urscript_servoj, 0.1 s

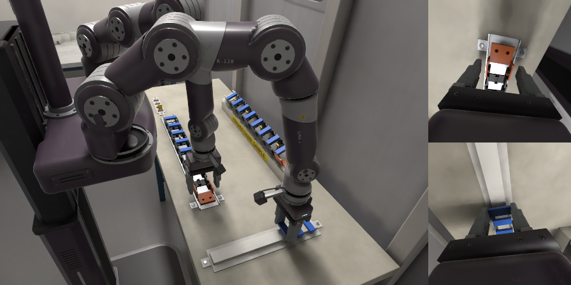R joints 22 52 24 89 0 14 -22, 425 -337 41, 1 0 -100, 1 100 0, 47. L joints -55 66 -5 113 2 6 143, 271 -112 41, 0 0 -100, -100 1 0, 76. Torso joints 856. Base. Camera 69 -694 658, 30 75 -59, 93 -36 2
servoj([0.3836, 0.9135, 0.4264, 1.5459, 0.0063, 0.2478, -0.3795]) # right
rq_move(128) # right
servoj([-0.9585, 1.1483, -0.0787, 1.9666, 0.0302, 0.1002, 2.4896]) # left
rq_move(50) # left
set_torso([0.856])
set_base([0.000, 0.000, 0.0000])

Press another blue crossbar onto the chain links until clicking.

servoj([0.3381, 0.7871, 0.4426, 1.6562, -0.0307, 0.2489, -0.3767]) # right
rq_move(155) # right
servoj([-0.9186, 1.0409, -0.0592, 2.0801, 0.0498, 0.0758, 2.3691]) # left
set_base([0.000, 0.000, 0.0001])
